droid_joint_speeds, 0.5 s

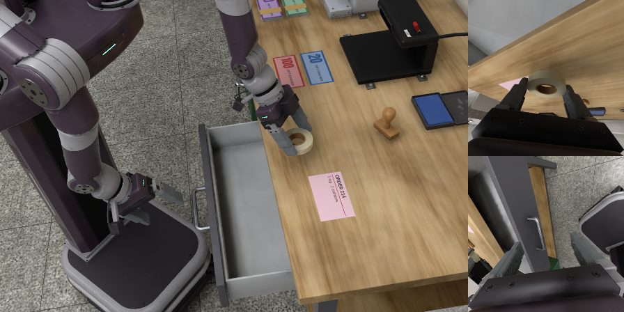R joints -10 50 60 86 145 45 83, 338 -50 812, 28 46 -84, -59 -61 -53, 94. L joints 7 42 49 79 3 -21 -1, 515 248 880, 50 8 -86, -15 99 0, 71. Torso joints 831. Camera 964 -440 1771, -46 48 -75, 79 61 -9

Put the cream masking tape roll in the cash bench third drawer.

[0.00, 0.00, 0.00, 0.00, 0.00, 0.00, 0.00, 0.00, -0.15, 0.04, -0.06, 0.04, -0.79, -0.03, 0.23, 0.35, 0.000]
